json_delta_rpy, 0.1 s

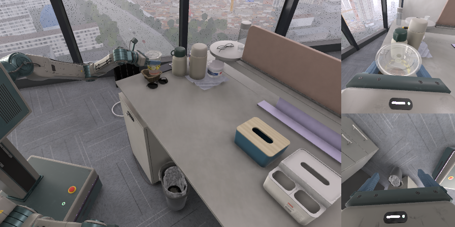R 722 -245 684, 14 20 -97, -97 -15 -17, 110. L 603 614 906, 62 69 -38, 74 -67 0, 84. Camera 945 -404 1503, -17 70 -69, 97 23 -1

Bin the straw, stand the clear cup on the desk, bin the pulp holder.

{"right": {"position": {"x": 0.0, "y": -0.1, "z": 0.0}}, "left": {"position": {"x": 16.5, "y": -17.2, "z": -1.4}, "rotation": {"roll": 0.2, "pitch": 0.0, "yaw": -2.1}, "grip": 0.73}}
